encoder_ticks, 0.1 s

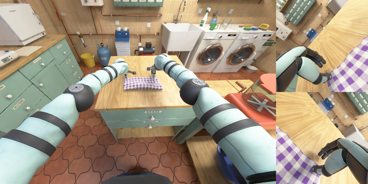R joints 95 20 -76 15 93 -52 33, 790 -161 842, 4 0 -100, 100 0 4, 28, tips 12 19 104, 18 60 105, 3 60 105. L joints 97 13 -84 22 74 -46 60, 790 53 845, 20 0 -98, -98 0 -20, 27, tips 13 -20 104, 18 -60 105, 4 -59 105. Torso joints 171. Base. Head -3 34. Camera 199 -5 1285, 68 -4 -73, -5 -100 1
3129,2277,1185,2215,3106,1459,2421,28,12,19,104,18,60,105,3,60,105,3150,2196,1097,2303,2889,1522,2726,27,13,-20,104,18,-60,105,4,-59,105,171,0,0,2048,2014,2439

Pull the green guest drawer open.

3129,2370,1126,2398,3057,1465,2557,30,12,18,104,18,61,105,3,61,105,3159,2241,1076,2390,2861,1503,2800,30,13,-19,104,18,-60,105,4,-60,105,171,0,0,2048,2014,2440
